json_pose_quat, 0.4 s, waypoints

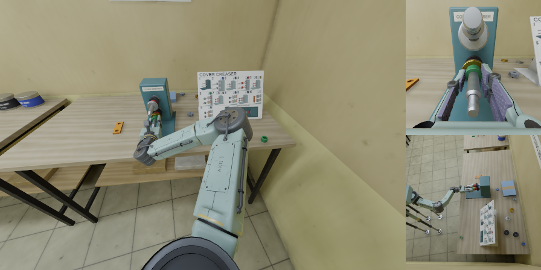R 883 113 95, 100 -8 0, -8 -100 -1, 32. Base. Head -12 40. Camera 239 -17 504, 75 -15 -64, -20 -98 0
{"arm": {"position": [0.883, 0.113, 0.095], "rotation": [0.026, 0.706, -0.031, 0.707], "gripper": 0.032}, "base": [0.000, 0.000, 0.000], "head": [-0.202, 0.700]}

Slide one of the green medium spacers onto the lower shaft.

{"arm": {"position": [0.893, 0.112, 0.095], "gripper": 0.022}}
